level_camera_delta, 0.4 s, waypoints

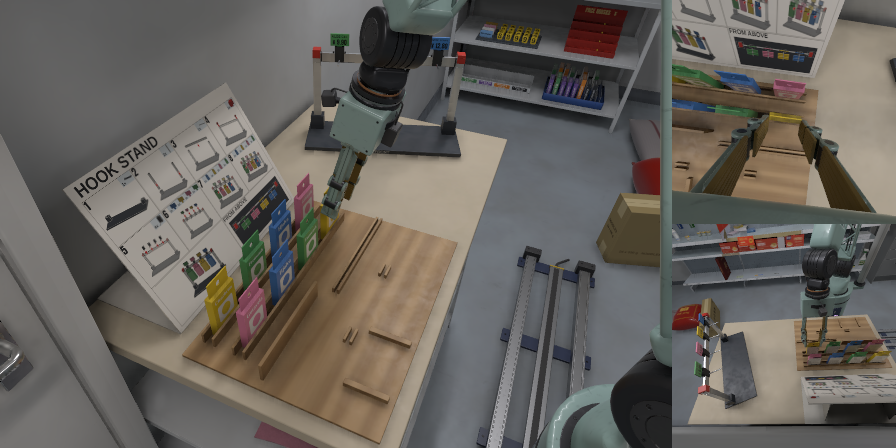R 12 573 764, -24 97 10, 42 0 91, 59. Base. Camera 1529, 1 64 76, 100 -1 0

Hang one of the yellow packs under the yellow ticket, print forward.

R500494500500500500489 B500500500
